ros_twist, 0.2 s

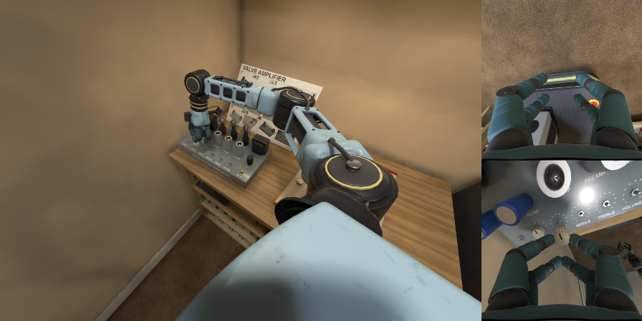R 560 -298 951, 3 21 -98, -97 24 2, 18, tips 18 -17 130, 19 18 130, -19 5 126, -19 -5 126. L 51 316 418, -10 0 -99, 98 -17 -10, 40, tips 19 28 131, 19 -28 131, -19 -28 131, -19 27 131. Base. Head -47 50. Camera 105 -56 1399, 44 -47 -77, -73 -68 0

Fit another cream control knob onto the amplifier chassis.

right_twist: {linear: {x: 0.006, y: 0.009, z: -0.076}, angular: {x: 0.00, y: -0.05, z: 0.04}}
right_gripper: {position: 0.004}
right_thumb: {thumb_x: 0.000, thumb_y: 0.000, thumb_z: 0.000}
right_index: {index_x: 0.000, index_y: 0.000, index_z: 0.000}
right_middle: {middle_x: 0.000, middle_y: 0.000, middle_z: 0.000}
right_ring: {ring_x: 0.000, ring_y: 0.000, ring_z: 0.000}
left_twist: {linear: {x: 0.000, y: 0.000, z: 0.000}, angular: {x: 0.00, y: 0.00, z: 0.00}}
left_gripper: {position: 0.040}
left_thumb: {thumb_x: 0.000, thumb_y: 0.000, thumb_z: 0.000}
left_index: {index_x: 0.000, index_y: 0.000, index_z: 0.000}
left_middle: {middle_x: 0.000, middle_y: 0.000, middle_z: 0.000}
left_ring: {ring_x: 0.000, ring_y: 0.000, ring_z: 0.000}
cmd_vel: {linear: {x: 0.000, y: 0.000}, angular: {z: 0.00}}
head: {pan: 0.00, tilt: 0.00}
